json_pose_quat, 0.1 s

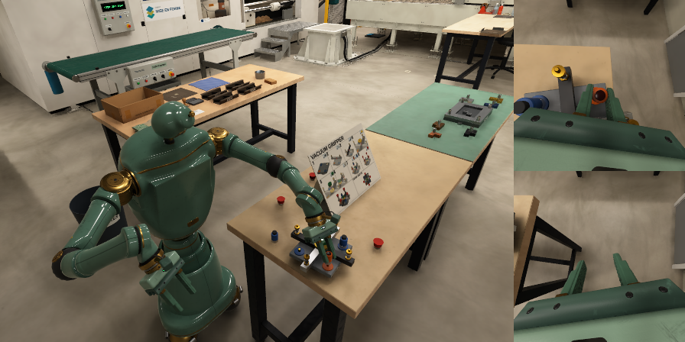R 602 -321 196, 54 18 -82, 31 -95 0, 50. L 766 138 97, 55 -15 -82, -25 -97 1, 23. Base. Camera 1145 -553 953, -60 59 -55, 72 69 -5
{"right": {"position": [0.602, -0.321, 0.196], "rotation": [0.048, -0.943, -0.151, -0.292], "gripper": 0.050}, "left": {"position": [0.766, 0.138, 0.097], "rotation": [0.044, 0.946, -0.119, 0.297], "gripper": 0.023}, "base": [0.000, 0.000, 0.000]}

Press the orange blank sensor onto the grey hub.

{"left": {"position": [0.766, 0.138, 0.091], "rotation": [0.044, 0.946, -0.118, 0.299], "gripper": 0.000}, "base": [0.000, 0.000, -0.001]}
